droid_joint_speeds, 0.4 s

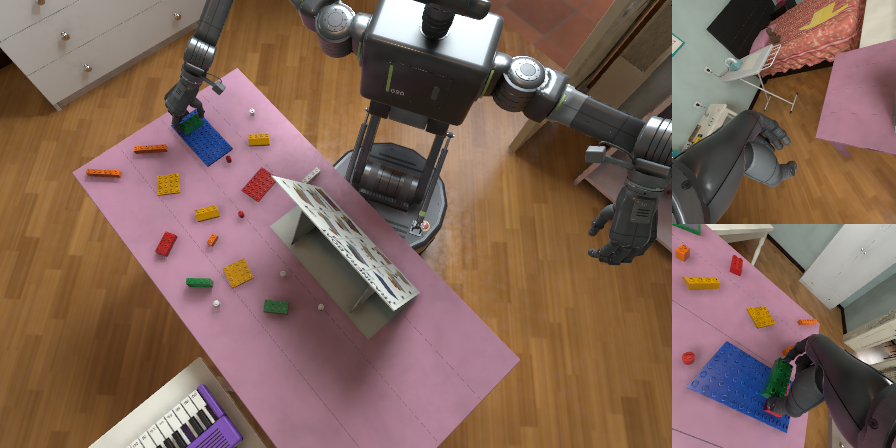R joints 78 123 -103 116 59 -28 43, 244 -601 77, 1 0 -100, 87 -49 1, 38, tips 14 10 125, 14 82 125, 6 45 63, -11 43 56, -22 42 51. L joints 94 80 -39 112 81 -108 39, 388 428 409, 0 0 -100, -97 -25 0, 26, tips 15 -26 124, 21 -67 126, 4 -67 125, -12 -68 122, -28 -70 109. Torso joints 220. Base. Camera 835 32 1223, -35 -10 -93, -33 94 3

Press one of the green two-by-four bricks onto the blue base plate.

[0.07, -0.02, -0.16, -0.02, -0.17, 0.06, 0.11, 0.76, 0.000, 0.000, 0.000, 0.000, 0.000, 0.000, 0.000, 0.000, 0.000, 0.000, 0.000, 0.000, 0.000, 0.000, 0.000, 0.00, 0.00, 0.00, 0.00, 0.00, 0.00, 0.00, 0.73, 0.000, 0.000, 0.000, 0.000, 0.000, 0.000, 0.000, 0.000, 0.000, 0.000, 0.000, 0.000, 0.000, 0.000, 0.000, 0.000, 0.000, 0.000, 0.000]
